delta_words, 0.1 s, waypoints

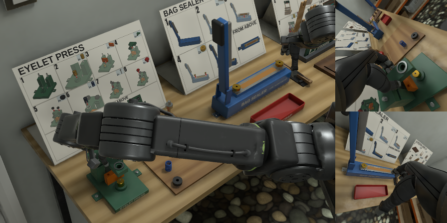R 339 660 909, 0 100 0, -5 0 100, 81, tips 13 -10 103, 18 89 104, 3 89 105, -11 90 102, -24 88 86. L -135 838 712, -6 99 9, -78 1 -63, 26, tips 14 -20 105, 20 -58 105, 5 -58 105, -9 -36 47, -18 -35 43. Base. Camera 939, 1 68 73, 100 -1 0

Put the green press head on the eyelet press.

R near 1 tipaway 0 L down 3 tipaway 0 close 15t505466485i498519494m499517493r501501500l501501500 B500501499
